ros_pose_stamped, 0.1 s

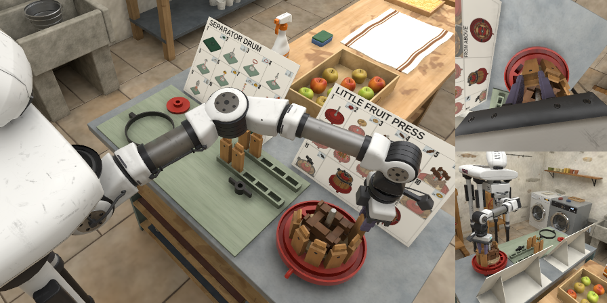R 713 -428 178, 0 0 -100, -83 -56 0, 29. Base. Camera 157 -489 931, 48 45 -75, 70 -71 2
pose: {position: {x: 0.7127, y: -0.4276, z: 0.1777}, orientation: {x: -0.883, y: 0.470, z: 0.000, w: 0.003}}
gripper: {position: 0.0291}
base: {forward: 0.0000, left: 0.0000, turn_left: 0.000}

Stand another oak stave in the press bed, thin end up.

pose: {position: {x: 0.7127, y: -0.4276, z: 0.1717}, orientation: {x: -0.883, y: 0.470, z: 0.000, w: 0.003}}
gripper: {position: 0.0001}
base: {forward: -0.0001, left: -0.0001, turn_left: 0.000}
